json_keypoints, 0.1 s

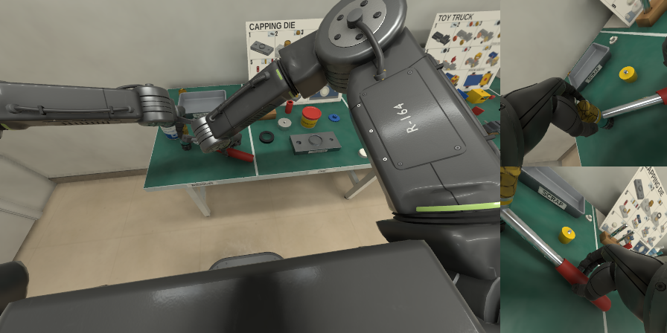R 497 18 36, 0 0 -100, 92 -40 0, 19, tips 13 22 104, 20 53 105, 5 54 104, -9 36 47, -18 35 43. L 547 155 97, 7 13 -99, -100 6 -7, 27, tips 12 -12 105, 13 -67 106, 5 -36 62, -8 -34 54, -18 -34 48. Base. Camera 123 -8 490, 54 -7 -84, -13 -99 0
{"right": {"points": [496.4, 17.9, 155.6, 478.6, 25.9, 35.6, 514.6, 10.4, 35.6], "thumb": [13.2, 21.7, 103.9], "index": [20.4, 53.4, 105.4], "middle": [5.4, 53.7, 104.3], "ring": [-8.6, 35.8, 46.8], "little": [-18.1, 34.8, 42.7]}, "left": {"points": [538.0, 139.5, 215.4, 523.3, 156.8, 95.2, 570.6, 154.1, 98.4], "thumb": [12.3, -11.7, 104.6], "index": [12.5, -67.2, 105.6], "middle": [5.1, -36.3, 61.7], "ring": [-8.5, -34.5, 53.9], "little": [-18.3, -33.6, 48.4]}, "base": [0.0, 0.0, 0.000]}

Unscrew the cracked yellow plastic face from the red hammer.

{"right": {"points": [496.7, 17.9, 153.2, 485.6, 22.8, 33.2, 507.9, 13.2, 33.2], "thumb": [14.2, 39.7, 98.9], "index": [18.6, 43.7, 102.4], "middle": [5.4, 47.7, 102.3], "ring": [-8.7, 36.0, 46.5], "little": [-17.5, 34.0, 43.5]}, "left": {"points": [537.7, 139.3, 215.6, 525.0, 164.3, 96.5, 568.9, 146.3, 97.5], "thumb": [12.4, -12.4, 104.6], "index": [12.5, -67.0, 105.5], "middle": [5.1, -36.3, 61.9], "ring": [-8.5, -34.4, 54.8], "little": [-17.8, -33.2, 49.6]}, "base": [0.2, 0.1, 0.000]}
